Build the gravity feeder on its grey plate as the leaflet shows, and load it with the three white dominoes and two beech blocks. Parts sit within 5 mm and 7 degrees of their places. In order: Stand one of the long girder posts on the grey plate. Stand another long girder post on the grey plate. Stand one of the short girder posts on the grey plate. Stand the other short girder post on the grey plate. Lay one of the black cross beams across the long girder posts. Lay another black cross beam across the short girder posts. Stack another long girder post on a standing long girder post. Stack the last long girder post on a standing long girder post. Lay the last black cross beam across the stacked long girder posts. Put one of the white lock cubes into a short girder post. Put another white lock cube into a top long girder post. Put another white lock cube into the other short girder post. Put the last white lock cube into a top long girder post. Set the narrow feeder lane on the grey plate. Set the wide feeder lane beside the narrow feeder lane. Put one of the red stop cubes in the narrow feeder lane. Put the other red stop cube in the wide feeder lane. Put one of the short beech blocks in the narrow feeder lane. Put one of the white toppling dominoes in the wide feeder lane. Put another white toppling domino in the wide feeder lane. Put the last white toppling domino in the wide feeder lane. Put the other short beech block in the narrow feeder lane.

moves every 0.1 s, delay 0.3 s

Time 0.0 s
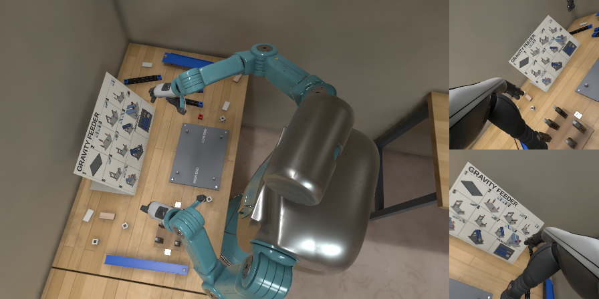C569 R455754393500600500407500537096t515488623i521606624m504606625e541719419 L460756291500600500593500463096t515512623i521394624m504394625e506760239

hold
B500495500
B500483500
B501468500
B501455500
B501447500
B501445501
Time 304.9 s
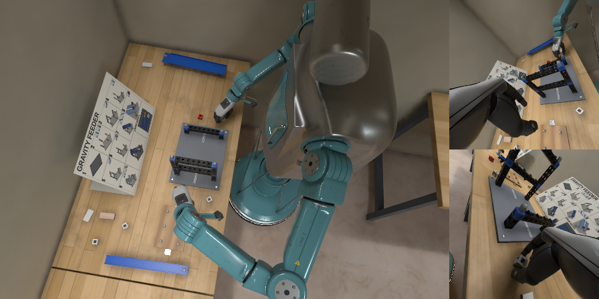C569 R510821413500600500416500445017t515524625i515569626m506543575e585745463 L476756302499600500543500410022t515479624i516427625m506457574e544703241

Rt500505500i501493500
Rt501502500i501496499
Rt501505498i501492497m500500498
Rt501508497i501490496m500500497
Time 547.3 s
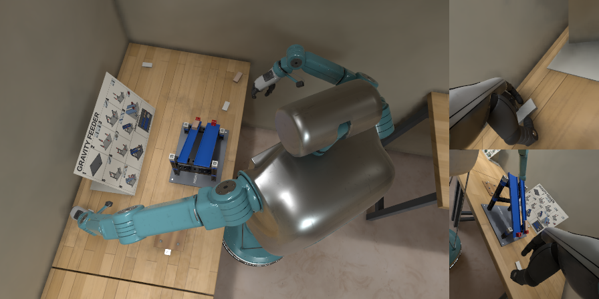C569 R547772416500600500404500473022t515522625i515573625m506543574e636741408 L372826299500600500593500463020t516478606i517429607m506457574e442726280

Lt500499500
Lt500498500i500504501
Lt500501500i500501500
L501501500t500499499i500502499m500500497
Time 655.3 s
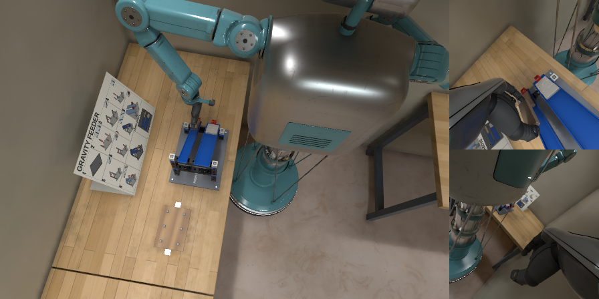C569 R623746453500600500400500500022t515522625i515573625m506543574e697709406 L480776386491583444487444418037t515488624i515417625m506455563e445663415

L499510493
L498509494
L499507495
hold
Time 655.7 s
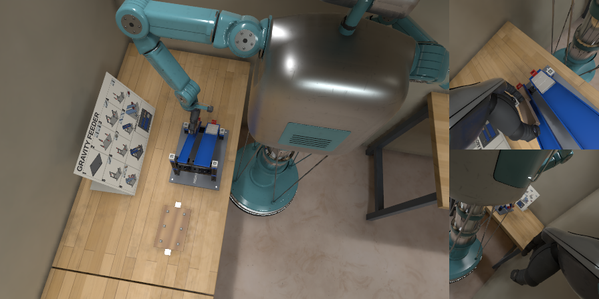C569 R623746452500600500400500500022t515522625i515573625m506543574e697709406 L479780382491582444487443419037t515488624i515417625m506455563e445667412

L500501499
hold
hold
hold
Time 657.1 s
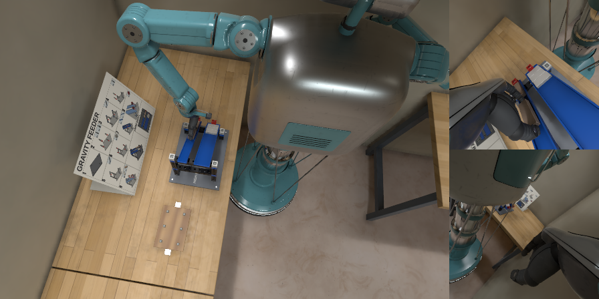C569 R623746452500600500400500500022t515522625i515573625m506543574e697709406 L478785378491582444487443419037t515488624i515417625m506455563e444672408

L501501499501500499500
L501502499501501499500
L500502498
L500502499
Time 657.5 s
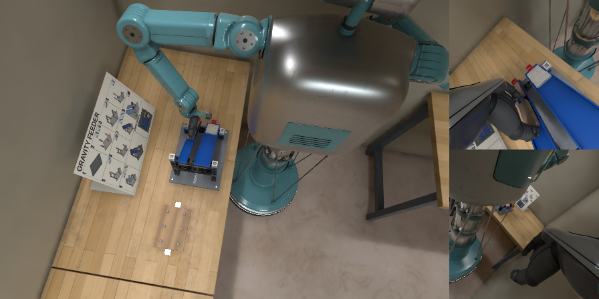C569 R623746453500600500400500500022t515522625i515573625m506543574e697709406 L478785378491582444487443419037t514488624i515417625m506455563e444672408

hold
hold
Lt501494500i500506500
Lt500498500i500502500
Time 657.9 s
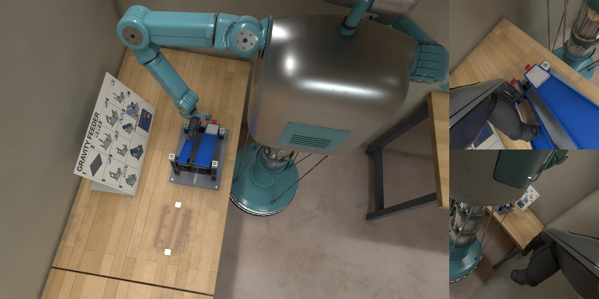C569 R623746453500600500400500500022t515522625i515573625m506543574e697709406 L478786378492583444486444419037t514488624i515417625m506455563e444673408

Lt500501500i500499500
Lt500501500i500499500
Lt500502500i500498500
Lt500503500i500498500
Lt500504500i500497500
Lt500504500i500498500
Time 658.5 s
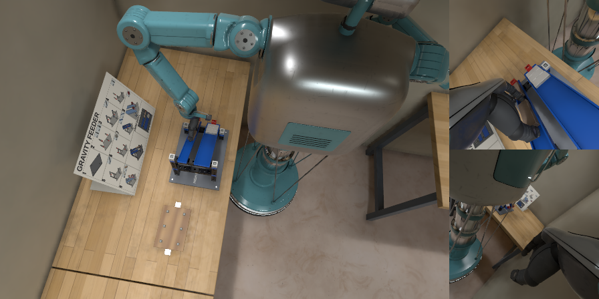C569 R623746453500600500400500500022t515522625i515573625m506543574e697709406 L478786378491583444486444419039t514489625i515415625m506455563e444673408

hold
L500499501
L500498502t500499500
L500496503t500499500
L500494503t501500500m500501503
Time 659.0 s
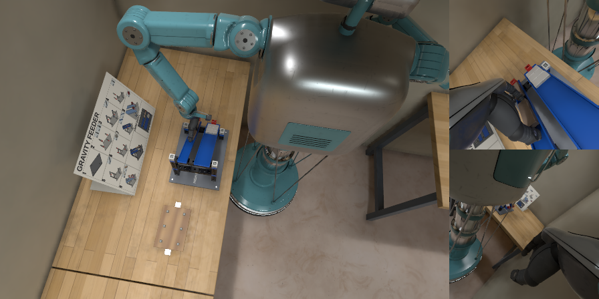C569 R623746452500600500400500500022t515522625i515573625m506543574e697709406 L478786378491583444486444419045t514493625i515413625m506455563e444673407

L501494504m500501505
L501495504t500501500m500501505
L500496503m500500504
L500497502m500500504
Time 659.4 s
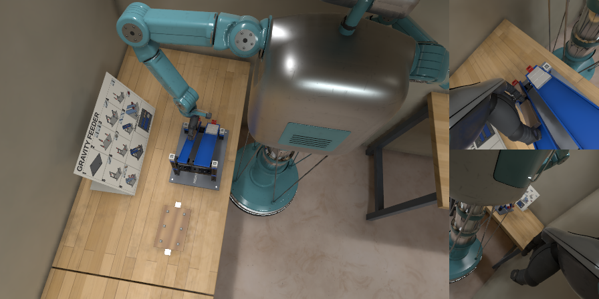C569 R623746452500600500400500500022t515522625i515573625m506543574e697709406 L478784379491583444486444419044t514493625i515413625m506456565e444671409

L501496502m500500504
L501495503t501500500m500500504
L501493505
L501491507
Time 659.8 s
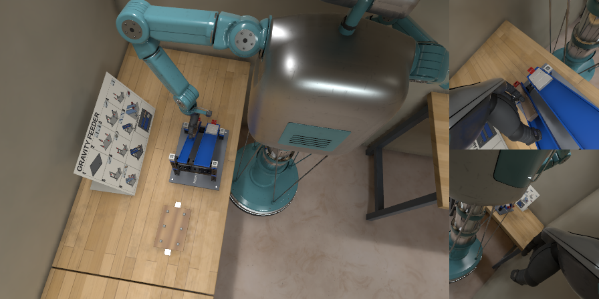C569 R623746452500600500400500500022t515522625i515573625m506543574e697709406 L478783380491583444486444419044t515494625i515413625m506456571e444670410

L501490508
L501490507
L501491506
L500493504
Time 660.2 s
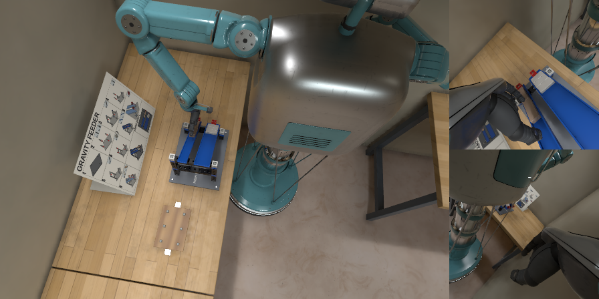C569 R623746452500600500400500500022t515522625i515573625m506543574e697709406 L479779382491583444486444418044t515494625i515413625m506456574e445667412

L500496502
L500499501
hold
hold
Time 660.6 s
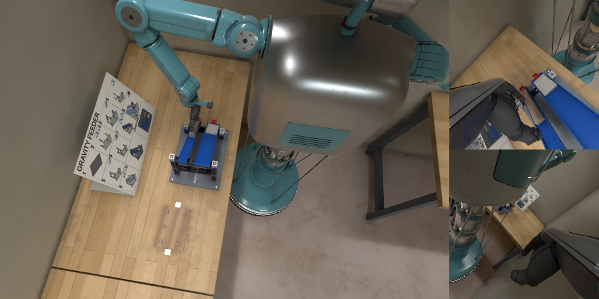C569 R623746453500600500400500500022t515522625i515573625m506543574e697709406 L479776385491583444486444418044t515494625i515413625m506456574e445663415

hold
L500499505t500502500i500499500
L500499512t500504500i500496500
L500498520t500504500
L501497525t500503500i500497500
L500496528t500504500i500496500
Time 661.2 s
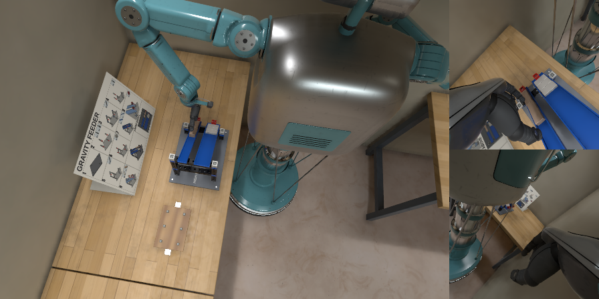C569 R623746452500600500400500500022t515522625i515573625m506543574e697709406 L479776385492583444486444419045t515494625i515412625m506456574e445662415

L500495530501500500500
L501497534502500500500t500505500i500496500
L503499538504500499500i500497500
L502501541504500499500t500504500i500496500
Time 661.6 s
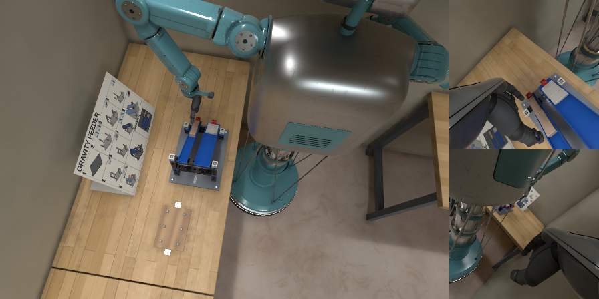C569 R623746452500600500400500500022t515522625i515573625m506543574e697709406 L480775395492583444486444419052t515498625i515408626m506456574e447659418

L503501541505500499500t500503500i500497500e503499509
L503501542505500500500t500504500i500497500
L502501543505500500500i500497500
L503499544504500500500t500503499i500497499
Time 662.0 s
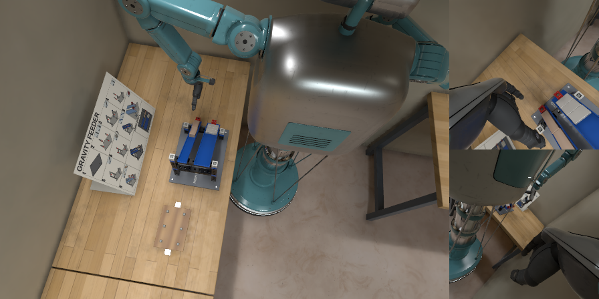C569 R623746452500600500400500500022t515522625i515573625m506543574e697709406 L481774411492585448485447416060t515504625i515402625m506456574e448656421

L503497544504500499500t500503499i500497499
L504497543505500499500t500504499e505499513
L504499541505500499500t500502500
L503500534504500500500t500502500i500497499
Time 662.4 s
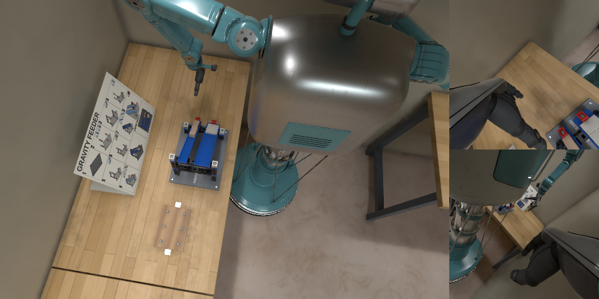C569 R623746452500600500400500500022t515522625i515573625m506543574e697709406 L483774429493588453485453413065t515508624i515399625m506456574e449656425

L502500525i501497499
L501500513502500500500
hold
hold
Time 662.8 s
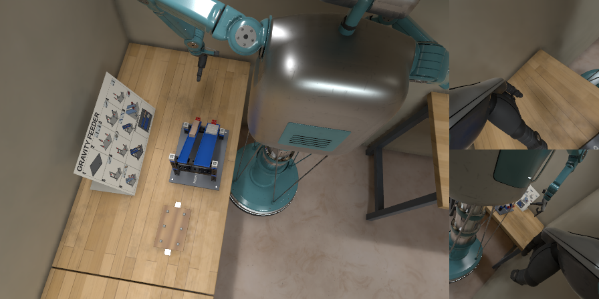C569 R623746453500600500400500500022t515522625i515573625m506543574e697709406 L485774445494591458485458411070t515511623i515396624m506456574e452656431

hold
hold
hold
hold
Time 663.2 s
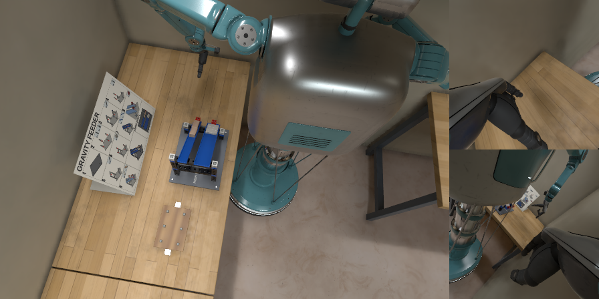C569 R623746452500600500400500500022t515522625i515573625m506543574e697709406 L486774449494591460484459410071t515512623i516396624m506456574e452656432

hold
hold
hold
hold
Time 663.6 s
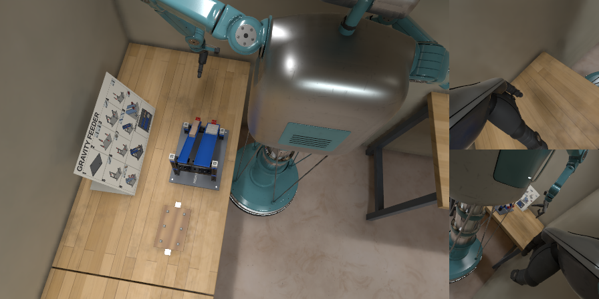C569 R623746452500600500400500500022t515522625i515573625m506543574e697709406 L486774449494591460484460410071t515512623i516396624m506456574e452656432

hold
hold
hold
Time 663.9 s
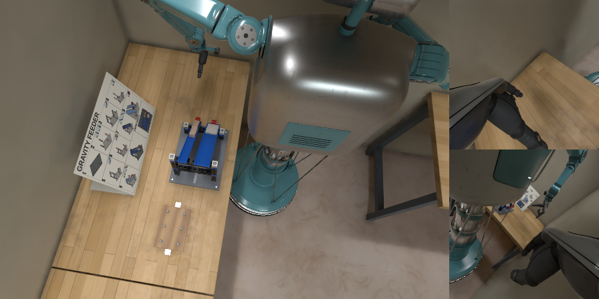C569 R623746452500600500400500500022t515522625i515573625m506543574e697709406 L486774449494591460484460410071t515512623i516396624m506456574e452656432

hold
hold
hold
hold
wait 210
done
